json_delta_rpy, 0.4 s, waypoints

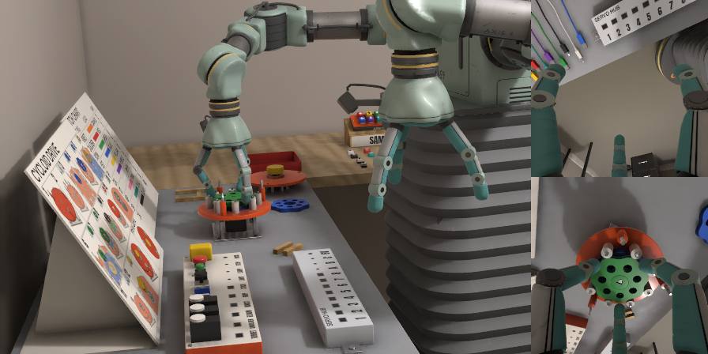R 537 -75 84, 0 0 -100, -98 20 0, 74, tips 0 -37 147, 32 19 147, -53 31 147. L 378 509 209, 0 0 -100, 0 -100 0, 142, tips 0 82 147, 71 -41 147, -71 -41 147. Base. Camera 780 1525 494, -19 -95 -23, -98 21 -6

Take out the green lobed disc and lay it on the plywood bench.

{"right": {"position": {"x": 0.0, "y": -0.1, "z": 0.0}, "rotation": {"roll": 0.1, "pitch": 0.0, "yaw": 0.0}, "grip": 0.33, "thumb": {"thumb_x": 0.0, "thumb_y": 9.5, "thumb_z": -1.8}, "index": {"index_x": -10.3, "index_y": -6.5, "index_z": -2.8}, "middle": {"middle_x": 9.6, "middle_y": -5.3, "middle_z": -0.1}}, "left": {"position": {"x": 0.0, "y": -0.2, "z": 0.1}, "rotation": {"roll": 0.0, "pitch": 0.1, "yaw": 0.0}}, "base": {"forward": 0.2, "left": 0.1, "turn_left": 0.0}}
